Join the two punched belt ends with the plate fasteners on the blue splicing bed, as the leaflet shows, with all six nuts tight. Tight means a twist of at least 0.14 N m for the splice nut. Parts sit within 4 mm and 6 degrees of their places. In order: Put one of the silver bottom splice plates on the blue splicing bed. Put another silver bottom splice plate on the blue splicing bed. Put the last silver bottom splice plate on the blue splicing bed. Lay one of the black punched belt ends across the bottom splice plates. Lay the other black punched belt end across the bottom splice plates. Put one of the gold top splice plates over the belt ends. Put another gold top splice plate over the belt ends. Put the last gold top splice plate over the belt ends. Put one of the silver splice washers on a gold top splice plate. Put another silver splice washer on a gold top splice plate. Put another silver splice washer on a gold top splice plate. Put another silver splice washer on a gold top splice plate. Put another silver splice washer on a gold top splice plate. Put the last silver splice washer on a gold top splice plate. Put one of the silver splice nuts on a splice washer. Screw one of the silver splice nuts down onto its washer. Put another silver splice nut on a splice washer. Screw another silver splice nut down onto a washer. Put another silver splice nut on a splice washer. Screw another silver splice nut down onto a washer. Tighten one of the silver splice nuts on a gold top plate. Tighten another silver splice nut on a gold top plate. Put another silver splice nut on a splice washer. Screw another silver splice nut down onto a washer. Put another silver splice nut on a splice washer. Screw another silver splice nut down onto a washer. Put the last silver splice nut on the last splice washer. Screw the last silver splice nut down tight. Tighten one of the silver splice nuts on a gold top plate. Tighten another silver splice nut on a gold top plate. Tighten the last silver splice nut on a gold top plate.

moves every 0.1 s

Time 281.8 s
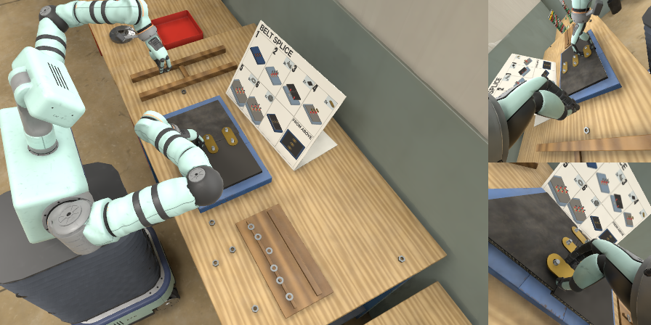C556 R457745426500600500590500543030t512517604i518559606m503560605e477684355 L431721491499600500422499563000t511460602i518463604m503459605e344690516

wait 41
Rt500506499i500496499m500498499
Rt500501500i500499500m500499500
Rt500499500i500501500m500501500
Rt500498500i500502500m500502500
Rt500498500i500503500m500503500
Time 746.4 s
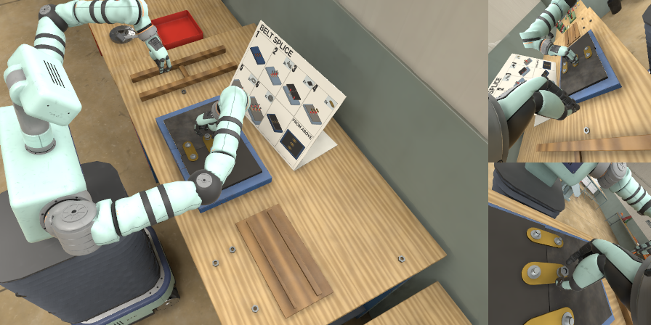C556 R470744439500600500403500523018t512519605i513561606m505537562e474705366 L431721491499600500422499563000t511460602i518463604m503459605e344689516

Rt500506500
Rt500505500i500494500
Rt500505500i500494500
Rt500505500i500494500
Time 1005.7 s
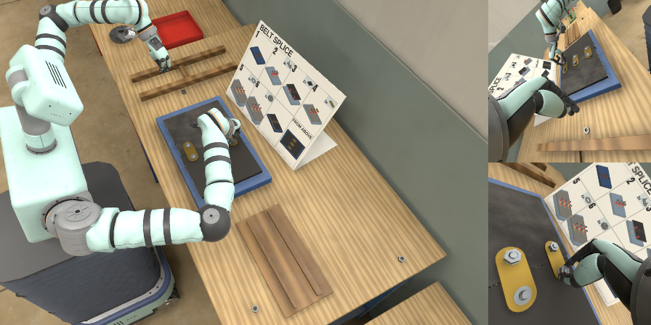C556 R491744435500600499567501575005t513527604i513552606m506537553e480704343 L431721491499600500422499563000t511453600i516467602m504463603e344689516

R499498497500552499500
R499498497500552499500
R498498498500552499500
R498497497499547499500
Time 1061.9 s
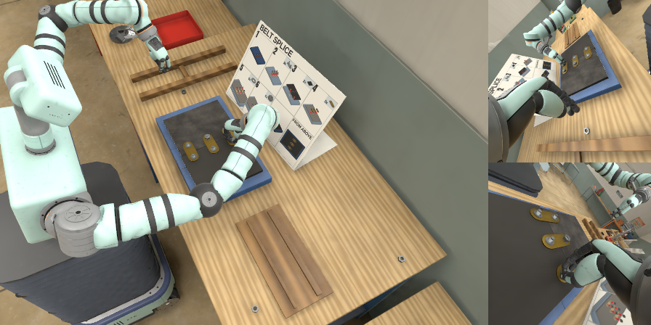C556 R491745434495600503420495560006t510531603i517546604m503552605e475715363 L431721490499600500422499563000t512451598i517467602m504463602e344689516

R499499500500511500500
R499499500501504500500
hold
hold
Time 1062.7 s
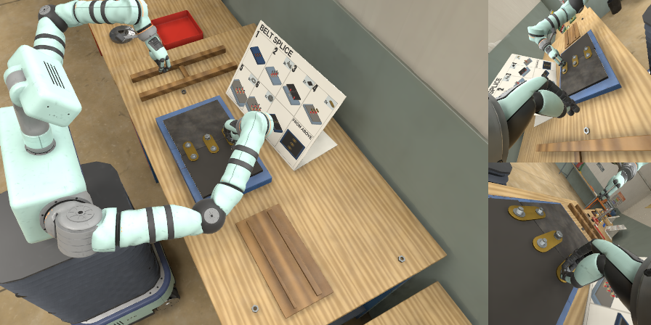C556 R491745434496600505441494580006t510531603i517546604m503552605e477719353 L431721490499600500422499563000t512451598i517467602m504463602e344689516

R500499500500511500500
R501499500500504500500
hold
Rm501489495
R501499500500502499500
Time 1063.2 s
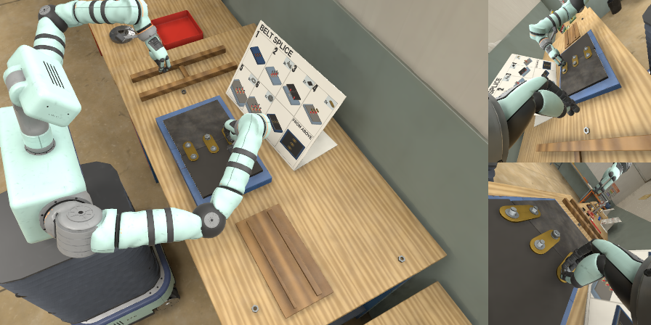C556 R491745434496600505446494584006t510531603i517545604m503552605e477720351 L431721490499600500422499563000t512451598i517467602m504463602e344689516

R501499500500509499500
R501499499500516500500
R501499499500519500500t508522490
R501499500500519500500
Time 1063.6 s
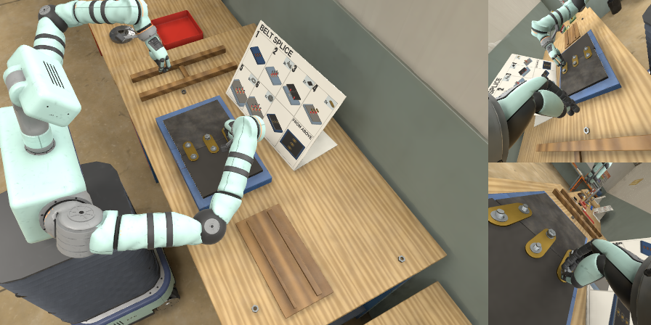C556 R490745434498600505460494591006t509531603i518545603m503553605e478721346 L431721490499600500422499563000t512451598i517467602m504463602e344689516

R502499500501512500500
Rt503519492i499490496m501485494
Rt497515493i500491496m501489496
Rt497512494i500490495
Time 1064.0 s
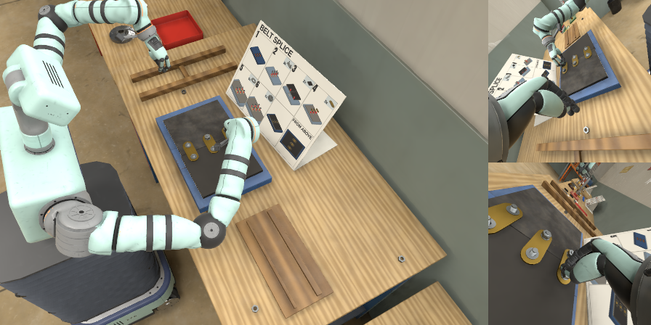C556 R490745435498600506473494596000t519541600i517543603m502551605e478722344 L431721491499600500422499563000t512451598i517467602m504463602e344689516

Rt497513494i499489495m502490496
R503496497499501499500
R503493497
R506491498t498512493i502487494m500489495
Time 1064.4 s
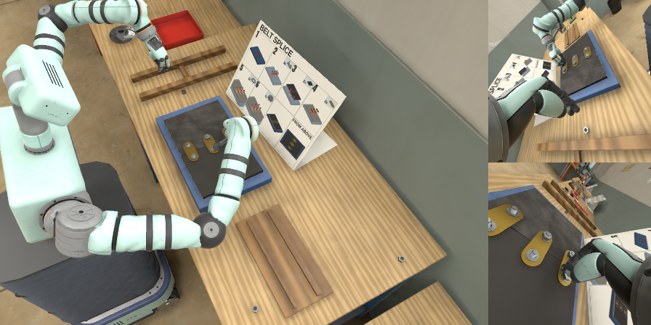C556 R489744435498600505473495596000t517542600i514544603m504550605e478721344 L431721491499600500422499563000t512451598i517467602m504463602e344689516

R507491498t499513493
R507494497
Rm500494497
R498497498i502487494m500498500
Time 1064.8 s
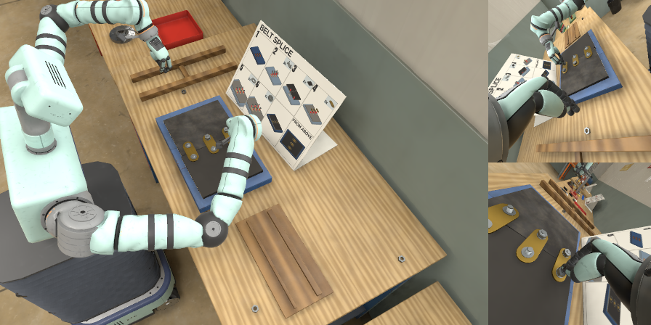C556 R492742434499600505474494596000t517542600i514543603m504541601e478720344 L432721490498600500422499563000t512451598i517467602m504463602e344689516

Rt495494504i504500502m500502504
Rm500502504
Ri499497501m500501503
R500499500t499506498i498492497m500498499
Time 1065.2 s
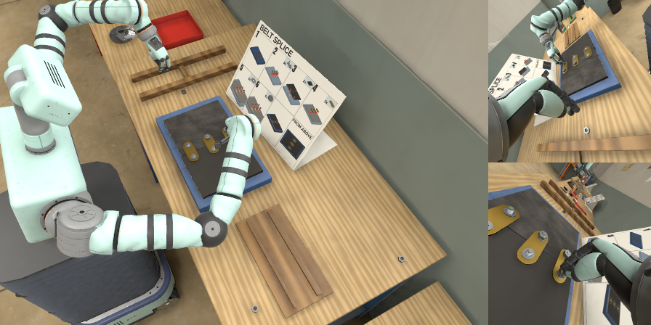C556 R491742435499600505474495596000t514537604i519545606m504542605e478720344 L431721491499600500422499563000t512451598i517467602m504463602e344689516

R500499500t501518492i498485494m500494497
Rt503525487i498482491m501492496
Rt503522488
Rt503519490i499484492m500494497
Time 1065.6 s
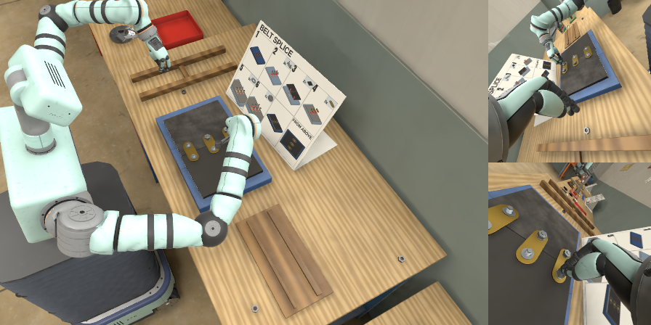C556 R491742435499600505474495596000t512540603i517542605m505540604e478720344 L431721491499600500422499563000t512451598i517467602m504463602e344689516

Rt503520489
Rt502517491i499487493m498495496
Rt502501498i499501499m500506500
Rt501484502i501513502m500517503
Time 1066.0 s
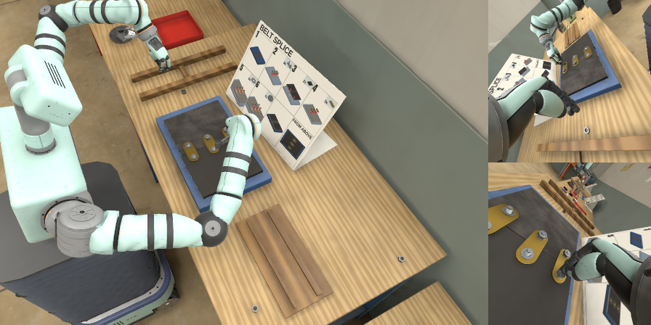C556 R491742435499600505474495596000t511541602i517541604m503541604e478720344 L431721491499600500422499563000t512451598i517467602m504463602e344689516

Rt502479502i501515501m500517501
Rt501479502i500513500m500511500
Rt500488501i500509500m500507500
Rm500504500
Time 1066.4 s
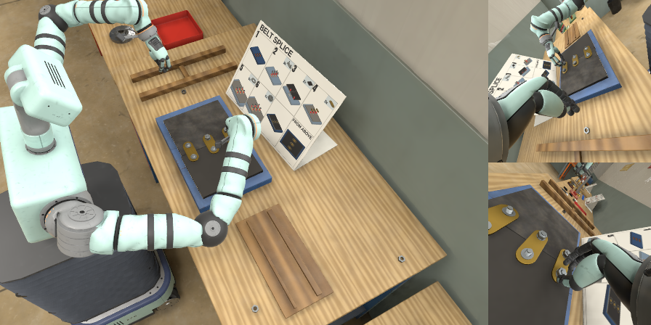C556 R491742435499600505474495596023t513521604i518557605m503557605e478720344 L431721491499600500422499563000t512451598i517467602m504463602e344689516

hold
Ri500501500
hold
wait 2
R500499499501493500500
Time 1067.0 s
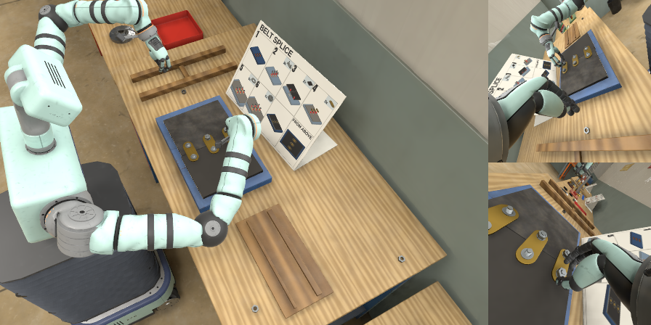C556 R491742435499600505474495596028t513519605i518559606m503560605e478720344 L431721491499600500422499563000t512451598i517467602m504463602e344689516

R500500499501487500500
R500501499500485500500
R499500499499485500500
R499500499500485500500
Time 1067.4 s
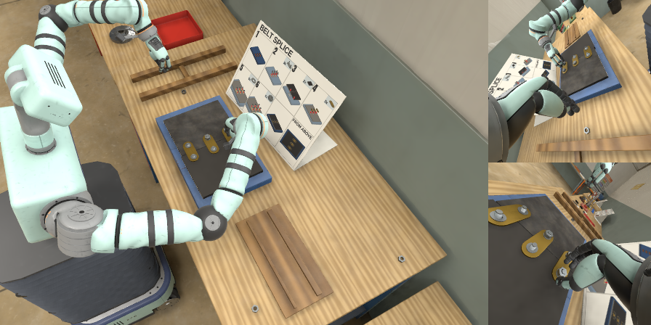C556 R491743435497600505453494588028t513519605i518559606m503560605e478719349 L431721491499600500422499563000t512451598i517467602m504463602e344689516

R499500498500485500500
R499500498500485500500
R500501498500485500500
R500501499500485500500
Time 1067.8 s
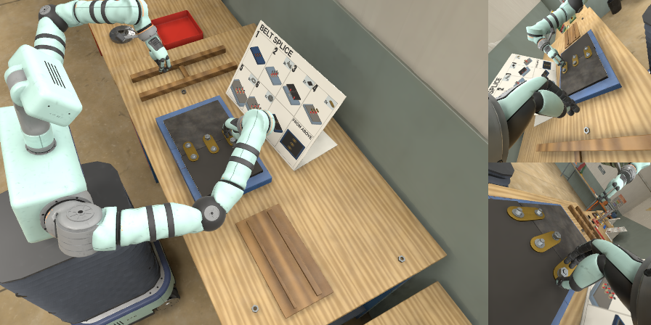C556 R491744435496600505436494577028t513519605i518559606m503560605e477718355 L431721491499600500422499563000t512451598i517467602m504463602e344689516

R500501499500486499500
R499501499500492499500
R499500499
hold
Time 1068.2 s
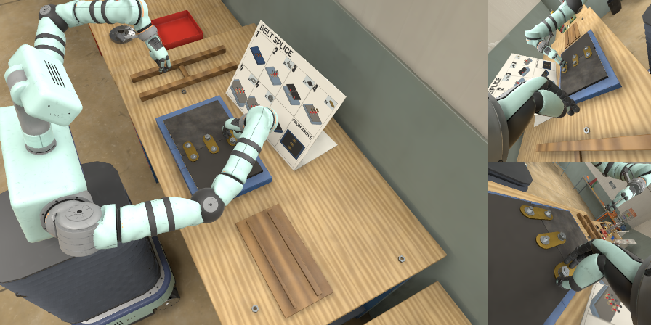C556 R491745435496600504425494566028t513519605i518559606m503560605e476717359 L431721491499600500422499563000t512451598i517467602m504463602e344689516

hold
R499499498
hold
hold
R500499498
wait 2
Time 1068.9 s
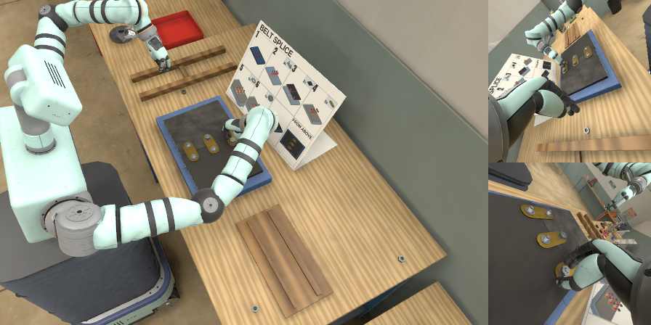C556 R492745435496600504425494566028t513519605i518560606m503560605e476717359 L431721491499600500422499563000t512451598i517468601m504463602e344689516

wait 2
Rt500506500i500494500m500496500
hold
Ri500494500m500496500
Rt500505500i500493500m500495501
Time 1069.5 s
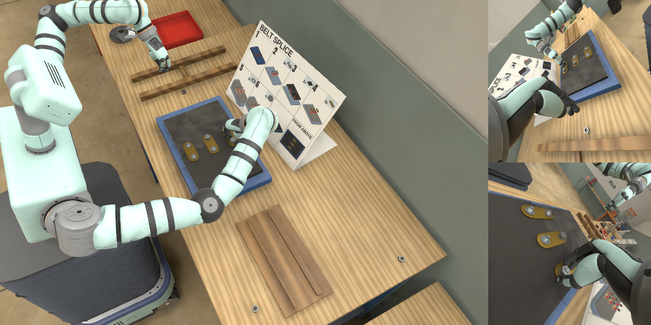C556 R492745435496600504425494566019t513524605i518554606m503556605e476717359 L431721491499600500422499563000t512451598i517467601m504463602e344689516

Rt500505500i500494500
Rt500505500i500498499m500495500
Rt500500499m500494499
Rt501507498i499493498m500497499
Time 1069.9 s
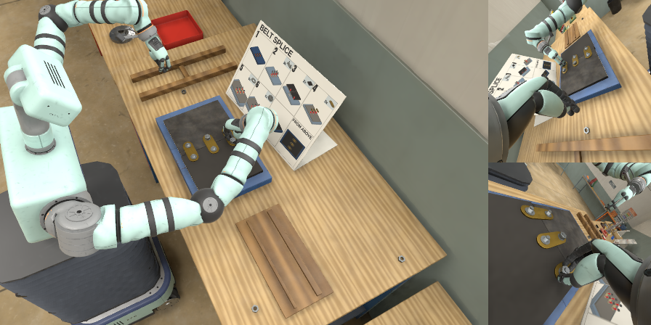C556 R492745435496600504425494566015t512524605i518553605m503552606e476717359 L431721491499600500422499563000t511451598i517467601m504464602e344689516

Rt502517494i499486496m501495497
R500500498500507500500t503527490i499481493m501492496
R500500499500521500500t504530487i499481492m501491495 Lt503499500
R501500500500532500500t504529488m501490496 Lt504501501
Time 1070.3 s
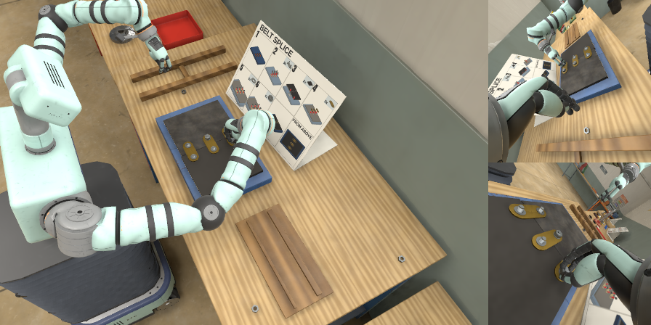C556 R492745435497600504441495580003t512531603i522543603m504551605e477718355 L431721490499600500422499563000t512450598i517466602m503462602e344689516

R502501500500536500500t504524489i496488494
R502500500501530500500i494492496
R501500501501515500500i494490495m500489495
Rt506520491m500488495
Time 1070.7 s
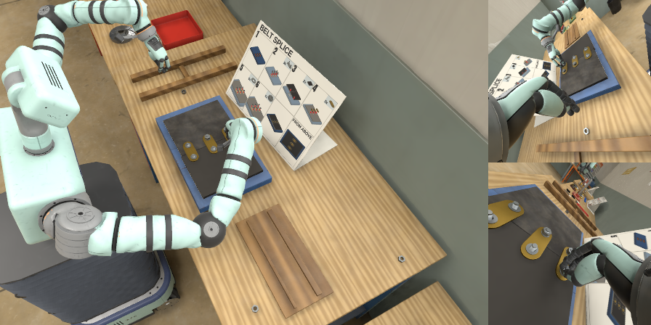C556 R491745434499600506470494595000t509537601i521543604m503553606e478721345 L431721490499600500422499563000t511451599i517467602m503463602e344689516

R503500502500501500500
hold
R501504502
R501503502t504514494i493491496m501490496
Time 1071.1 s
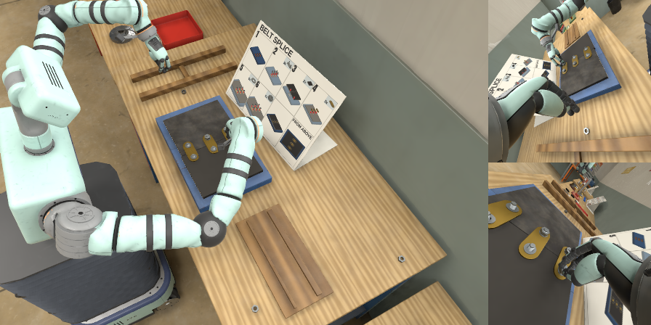C556 R492744434499600506471494595000t511537601i523542604m503551606e478720345 L431721490499600500422499563000t511451599i517467602m504464602e344689516

R501500502t503503499i494498499m501497498
R501498503t503488503i495510501m501505499
R503496503t504482503i498514500m501507499
R504495501t505482503i498515500m500508500
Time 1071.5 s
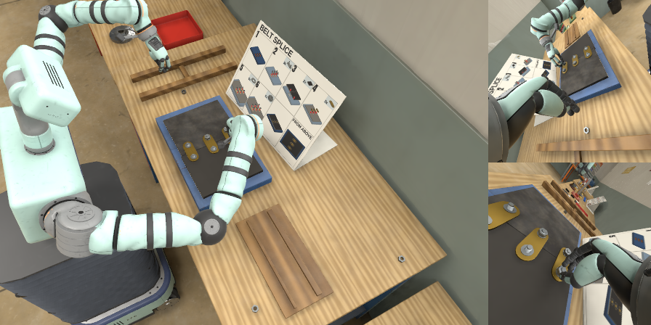C556 R492743435498600505471495595017t512526604i519554605m504557605e478720346 L431721491499600500422499563000t511451599i517467602m504464602e344689516

Rt502484501i498512500m500505500
Rt501495500i499504500
Rt499500500
Rt499503500i500498500
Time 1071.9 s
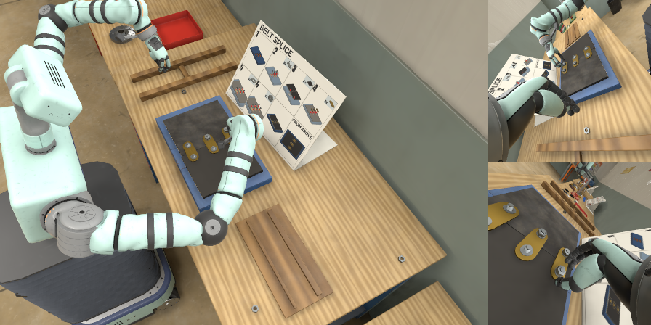C556 R492742435499600506471494596031t513517604i517561605m504560605e478719345 L431721490499600500422499563000t511451599i517467602m504464602e344689516

hold
Rt500501500
R500499499
hold
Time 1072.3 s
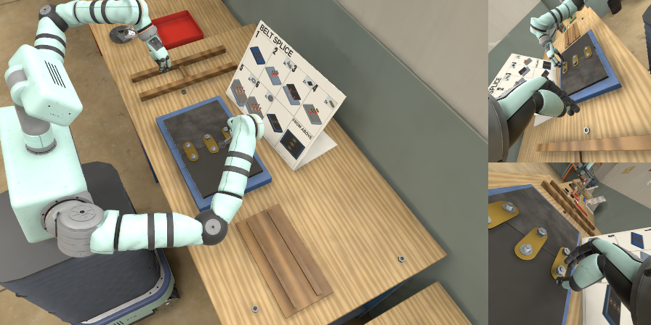C556 R492743435499600505471494596029t513519604i517560605m504560605e478720345 L431721491499600500422499563000t511451599i517467602m504464602e344689516

hold
hold
hold
R498495501
R496491505501500500500
